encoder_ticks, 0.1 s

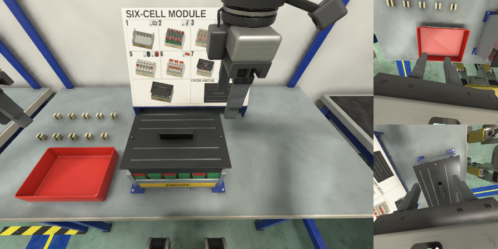R joints 123 30 -96 113 -60 90 -10, 339 -74 255, 1 0 -100, -100 -1 -1, 70. L joints 120 82 -97 123 -74 106 -147, 319 342 217, 0 0 -100, -17 -99 0, 36. Torso joints 409. Base. Head 0 49. Camera 118 0 429, 66 0 -75, 0 -100 0
3448,2394,958,3333,1366,3066,1937,70,3410,2984,941,3445,1203,3256,374,36,409,0,0,2048,2048,2602

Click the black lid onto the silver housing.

3444,2451,945,3368,1353,3072,1914,70,3411,2983,942,3445,1204,3257,374,36,408,0,0,2048,2048,2602
